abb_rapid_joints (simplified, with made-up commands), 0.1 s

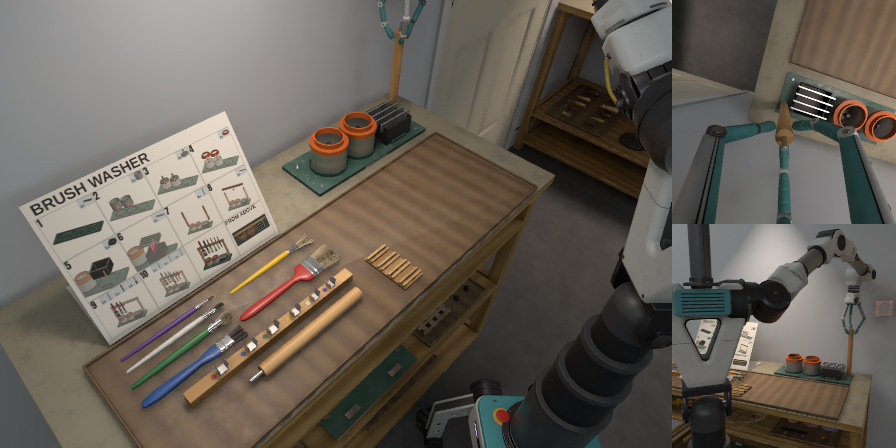R joints -29 134 -51 59 0 68 82, 382 -780 255, -1 0 -100, 83 56 0, 30, tips 0 -21 199, 18 11 199, -19 11 200. Torso joints 383. Base. Camera 532 499 851, 0 -70 -72, -100 -2 2
MoveAbsJ [-29.5,134.3,-51.0,59.0,0.3,67.7,82.1], v10, fine, tool0;
g_MoveTo 29.7;
Set_thumb [0.0,-21.1,199.3];
Set_index [18.1,10.7,199.4];
Set_middle [-18.5,11.1,199.9];
Set_torso [382.6];
Set_base [0.0,0.0,0.0];

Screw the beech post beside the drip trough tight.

MoveAbsJ [-27.1,132.3,-47.8,58.0,-5.7,68.4,64.2], v150, fine, tool0;
g_MoveTo 29.6;
Set_thumb [0.0,-21.0,199.3];
Set_index [18.2,10.7,199.4];
Set_middle [-18.7,11.1,199.8];
Set_base [0.0,0.1,0.0];
